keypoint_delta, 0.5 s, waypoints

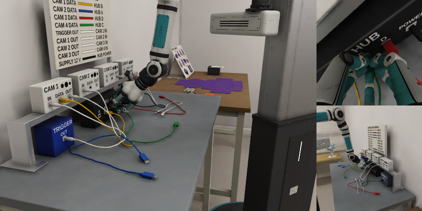R -181 345 1133, -70 68 21, 65 73 -20, 16, tips 0 -13 144, 11 -3 143, 9 14 145, -10 15 146, -12 -3 144. Base. Camera 401, 0 29 96, 100 0 0

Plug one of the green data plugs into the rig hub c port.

R501501499507507498486485504t500499501i501500501m498496498r502496498l500499500 B500500500
